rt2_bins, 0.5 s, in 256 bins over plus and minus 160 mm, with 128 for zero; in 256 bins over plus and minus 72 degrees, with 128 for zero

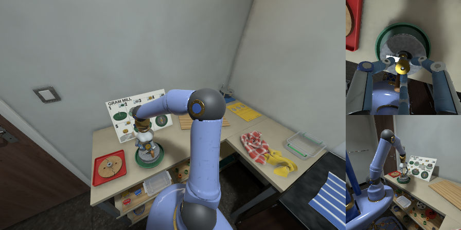R 449 60 102, -1 0 -100, -15 -99 0, 38, tips 0 -29 146, 24 14 146, -21 13 145. Base. Camera 17 113 682, 69 -35 -64, -45 -89 0

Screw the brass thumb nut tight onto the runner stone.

0 127 128 142 128 127 147 173 128 128 128 128 128 129 128 128 129 128 128 128
